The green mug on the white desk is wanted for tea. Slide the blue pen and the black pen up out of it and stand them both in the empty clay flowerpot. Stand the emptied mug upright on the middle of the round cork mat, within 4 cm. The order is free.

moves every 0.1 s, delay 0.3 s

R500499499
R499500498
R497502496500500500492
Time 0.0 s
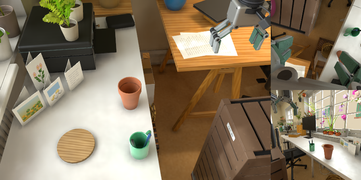C549 R570616392500600499400500491112

R491506493500500501500
R485510490501500502491
R479515486501500502500
R474519483501500503490
R470521482500500504500
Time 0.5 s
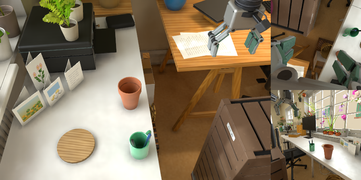C549 R567618391499600499400499491102

R469522482500500504490
R468523481501500504500
R468524481501500504490
R468523481500500504500
R468522481500500504491
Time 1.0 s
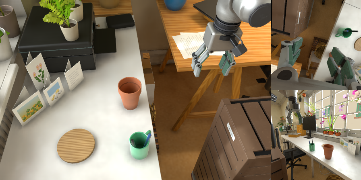C549 R551630382494600501401495491076

R468522481501500504500
R467522480501500504491
R468522481500500504500
R468522481500500504492
R469524482500500505500
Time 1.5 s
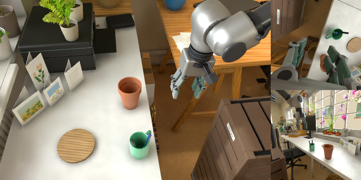C549 R533643372489599503401490491054

R471528484500500504497
R475531487501500503500
R479533491501500503500
R485531495
R491527498
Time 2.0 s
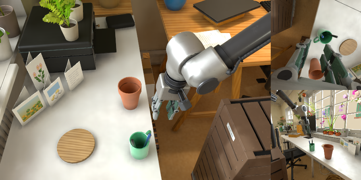C549 R516658363484599504402484491037

R495520499
R498512500
R500505500
hold
R500499499
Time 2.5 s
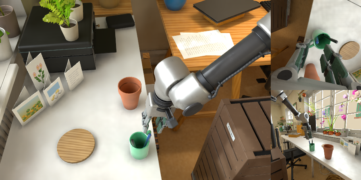C549 R510673361482598504402483491037

hold
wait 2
R502498499
R502497499
R502497499
hold
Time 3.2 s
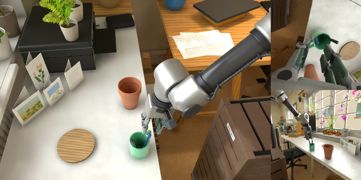C549 R509674361482598504402482491037

R501498499
hold
R501499499
R500502499
R500505500500500500496
R499510500
R498515501500500501494
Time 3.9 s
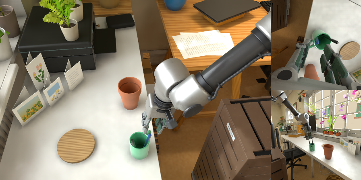C549 R510674361482598504402482491037

R497517501
R497515500500500500494
R498510500
R500506500
hold
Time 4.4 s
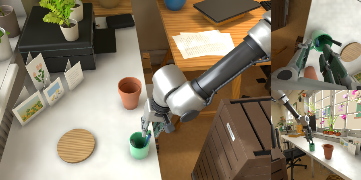C549 R508681362481598504402482491031

hold
R501498499500500500470
hold
hold
hold
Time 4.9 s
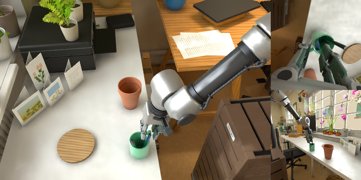C549 R508685362482598504402482491030

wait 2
R501495499
R502491499
R503483499
R504476499
R505467498
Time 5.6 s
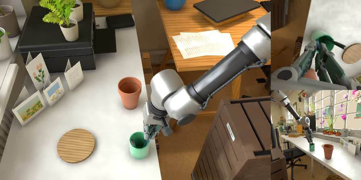C549 R508684362482598504402482491009

R506462498
R506460498
R506460499
R506459500
R505460504
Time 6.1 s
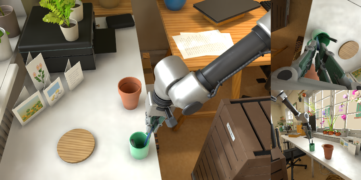C549 R510668362481598504402482491009

R500464513500500499500
R494470522501500497500
R489480529501500497500
R487491534501500496500
R486497537501500496500
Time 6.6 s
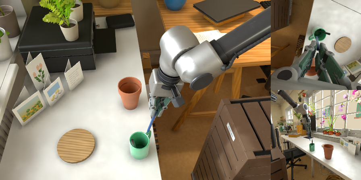C549 R511649364482598504402482491009

R485499537501500497500
R485499536501500497500
R485499535501500497500
R484499536501500497500
R484500536501500497500
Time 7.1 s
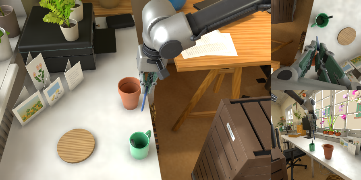C549 R504644383489599504401489491009

R485500535501500497500
R486500534501500497500
R488499529501500497500
R490499523
R494499515501500499500
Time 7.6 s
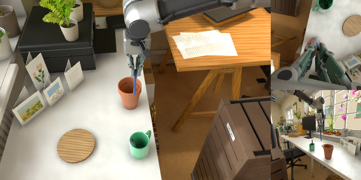C549 R495645403495600505401496490009

R497499509
hold
hold
hold
R501500499
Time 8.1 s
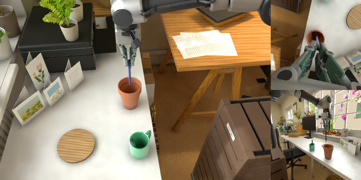C549 R490645415499600506400500490009

R501503500
R501508500
R501512501
R501516501501501500500
R501520501
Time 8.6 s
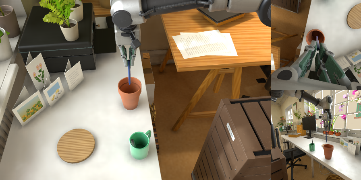C549 R490647415499600506400500490009

R501523500
R501525501
R501526501501499501500
R501526502
R501526501501500500500
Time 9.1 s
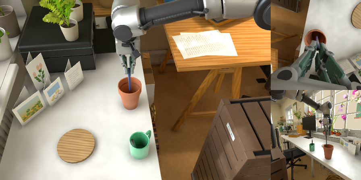C549 R490658416500600507400500491009

R501527501
R501525501
R501521501501500501500
R501517501
R501513500
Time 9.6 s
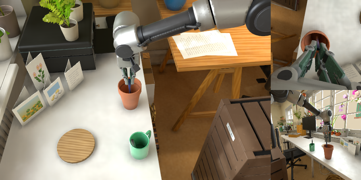C549 R490674417500600508400501491009

R501507500
R501503499
R501501499
hold
hold
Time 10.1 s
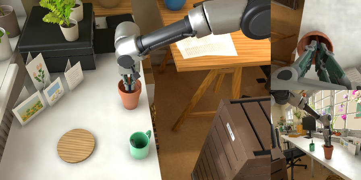C549 R490682418499600509400500491009

hold
R501498500500500500514
R501498500500500500513
R501498499
hold
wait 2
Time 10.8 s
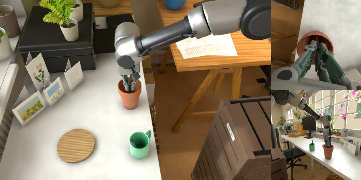C549 R490682418499600509400500491009

hold
hold
hold
hold
hold
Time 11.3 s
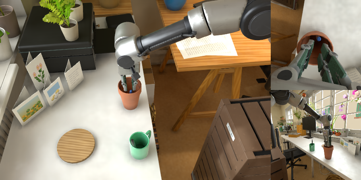C549 R490682418499600509400500491022

R501495499
R501490499
R501481499
R501474499
R502466497500501500500
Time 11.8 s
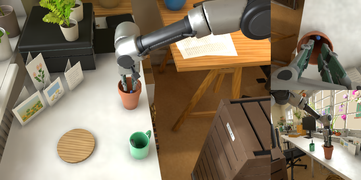C549 R490681418499600509400500491022

R502463493501503500500
R502466481501507500500
R502475468501510499503
R502486460501513499500
R503495457501515500505
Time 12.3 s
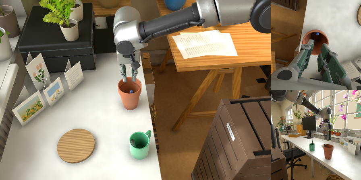C549 R490666416499600510400500494022

R503498456502515500500
R504497456502515499505
R504498456501515499500
R504498456501514500500
R504498456501514500500
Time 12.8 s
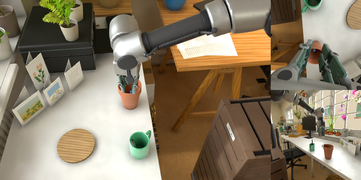C549 R491661394502599512402500520028

R503499456501515500503
R503499456501515500500
R504499457501515499500
R504506461501514499500
R504516468501511500500
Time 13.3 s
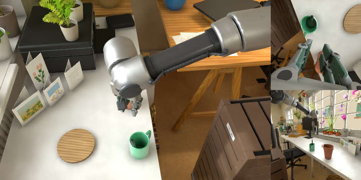C549 R492661370507599514412500547031

R504521481500507500500
R504522493
R503518499500501500500
R503510500
R502503500
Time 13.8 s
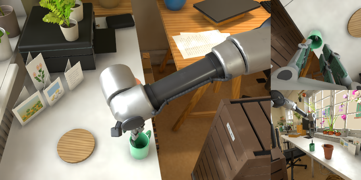C549 R494668354510599514423499563031

hold
hold
R501501500
R502505501
R503511501
R503515501
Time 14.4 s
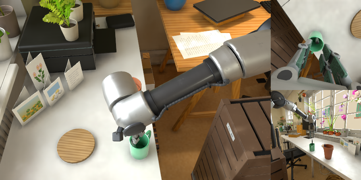C549 R494673354510599514423499564031

R503517501
R503516502
R502511501
R502506500
R501502500
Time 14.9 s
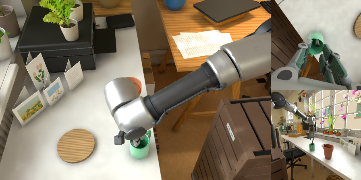C549 R495680355511598514423499564031

hold
R501499499
R501499499500500500469
hold
hold
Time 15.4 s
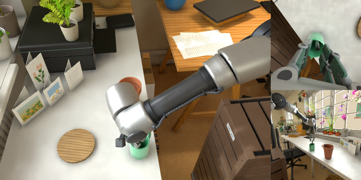C549 R495684356510599514423499564031

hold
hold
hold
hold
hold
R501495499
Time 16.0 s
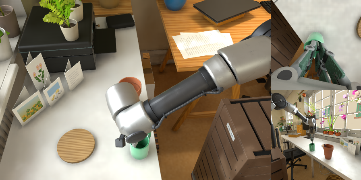C549 R495684356511599514423499564009

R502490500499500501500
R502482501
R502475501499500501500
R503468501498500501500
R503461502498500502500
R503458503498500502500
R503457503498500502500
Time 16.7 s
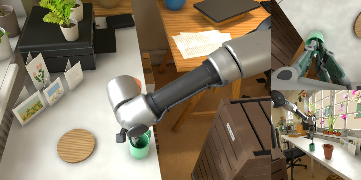C549 R496678356509599512423499564010

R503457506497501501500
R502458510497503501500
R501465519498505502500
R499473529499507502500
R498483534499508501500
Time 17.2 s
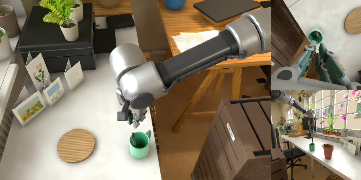C549 R497656358505600508423499564011

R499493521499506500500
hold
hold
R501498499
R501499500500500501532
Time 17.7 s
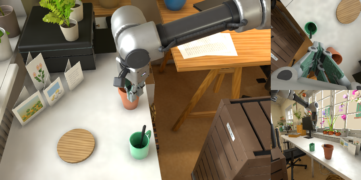C549 R496644372504600504431500572000

R502500499498499501500
R503501499497499502500
R504504499495498504500
R504507499492497506500
R505510500490496508500
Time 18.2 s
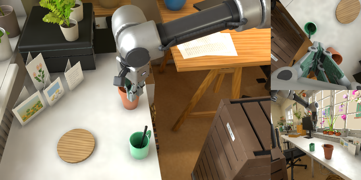C549 R496644372503600502431500572000

R506511500488496509500
R507511499487495509500
R506511499487495509500
R507512499487495509500
R507512500487495510500
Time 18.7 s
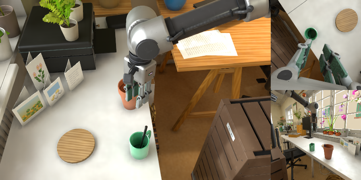C549 R498650372492599487427503568032

R507512500487495510500
R507511500486495509500
R507511500486495509500
R507511500487495510500
R507511499487495510500
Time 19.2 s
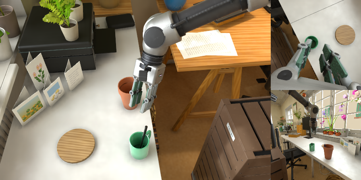C549 R501657372477590462420505560032

R507512499486495509500
R507514499486494509500
R506516499487494509500
R505521498487495509500
R504523496488496508500
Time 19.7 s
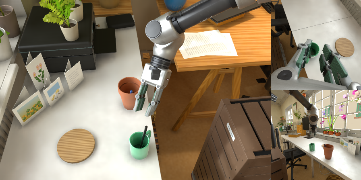C549 R504665372466571438414503550032

R502522495492497505500
R500518495
R499512496499499501500
R500506497
hold
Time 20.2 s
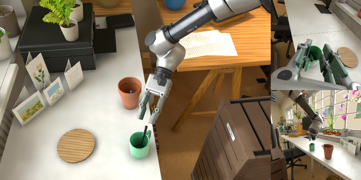C549 R506676370463554424410500544032

hold
hold
R501501499
R500504498
R499508497
R499511496
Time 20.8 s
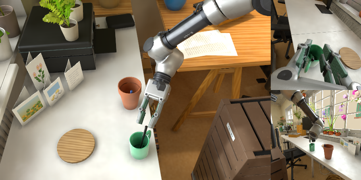C549 R505680369463553423410500543032

R500512495
R500512495
R500509497
R500505498
hold
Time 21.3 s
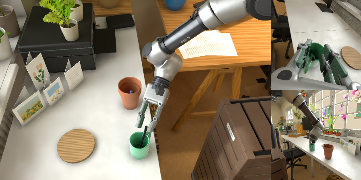C549 R505685368464553423410500543032

hold
R501498499500500500468
hold
hold
hold
hold
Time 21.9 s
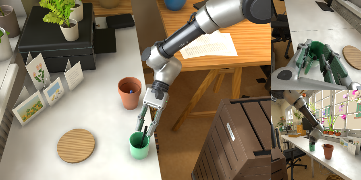C549 R504688367464553423410500543032

R501499500
hold
hold
R501496499
R501494499501501500500
R500489499502501500500
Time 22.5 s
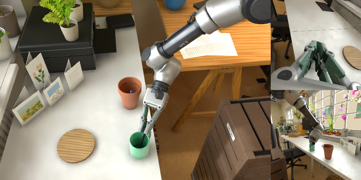C549 R504688367464552423410500543009

R500484499503501499500
R500478499503501498500
R500475499504501498500
R500471499505501498500
R500469499505502498500
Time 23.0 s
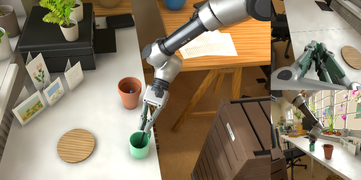C549 R504684367463555425410500544009

R500468499505502498500
R500468499505501497500
R500468499505501497500
R500469499505502498500
R499468500505502498500
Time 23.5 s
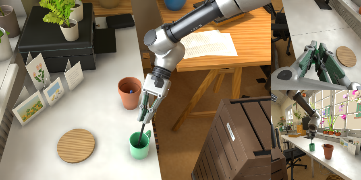C549 R504668367463563431412500547009

R498468501505502497500
R498470507505503497500
R498474514505505497500
R496480520505506497500
R494486524505506497500
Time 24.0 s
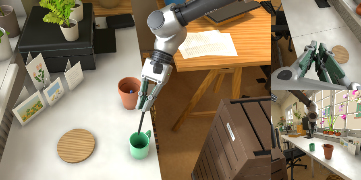C549 R503653368465570438413500549009

R495493528504506497500
R496497530503506498500
R495499529503507498500
R495499529503507498500
R495499529503506498500
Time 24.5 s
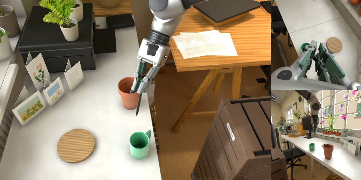C549 R500644380464577448419501558009

R495499529503506498500
R495499529503507498500
R495499529503507498500
R495499529503506498500
R495499528503506498500
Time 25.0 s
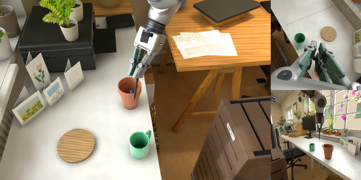C549 R497644398461581457427501568009

R495498528503506498500
R495498525503506499500
R497499520502505499500
R498499515502503499500
R499498510502502499500
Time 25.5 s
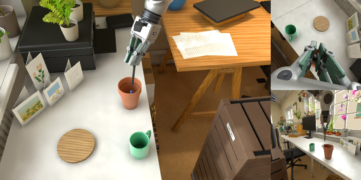C549 R493644415460585465435501576009

R500498505
R501498502
hold
hold
hold
